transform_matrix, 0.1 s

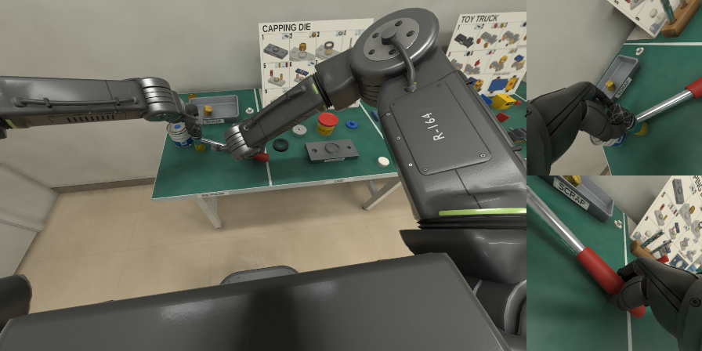R 514 -20 13, 0 0 -100, 94 -35 0, 0, tips 12 33 103, 19 47 104, 5 44 104, -9 36 47, -18 35 42. L 581 151 100, 7 11 -99, -98 21 -5, 17, tips 12 -21 104, 12 -61 105, 5 -38 53, -8 -36 47, -18 -35 43. Base. Camera 124 -8 492, 54 -7 -84, -13 -99 0
right matrix: 0.354 0.935 0.002 0.514 0.935 -0.354 -0.004 -0.020 -0.003 0.004 -1.000 0.013; gripper: 0.000; thumb: 0.012 0.033 0.103; index: 0.019 0.047 0.104; middle: 0.005 0.044 0.104; ring: -0.009 0.036 0.047; little: -0.018 0.035 0.042
left matrix: -0.202 -0.976 0.075 0.581 -0.972 0.209 0.107 0.151 -0.120 -0.051 -0.991 0.100; gripper: 0.017; thumb: 0.012 -0.021 0.104; index: 0.012 -0.061 0.105; middle: 0.005 -0.038 0.053; ring: -0.008 -0.036 0.047; little: -0.018 -0.035 0.043
base: 0.000 0.000 0.000

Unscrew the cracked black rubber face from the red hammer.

right matrix: 0.355 0.935 0.003 0.514 0.935 -0.355 -0.002 -0.020 -0.001 0.004 -1.000 0.014; gripper: 0.001; thumb: 0.013 0.043 0.100; index: 0.018 0.040 0.101; middle: 0.005 0.041 0.102; ring: -0.009 0.036 0.046
left matrix: -0.200 -0.977 0.076 0.582 -0.972 0.208 0.106 0.151 -0.120 -0.053 -0.991 0.100; gripper: 0.021; thumb: 0.011 -0.017 0.104; index: 0.012 -0.065 0.105; ring: -0.009 -0.036 0.047
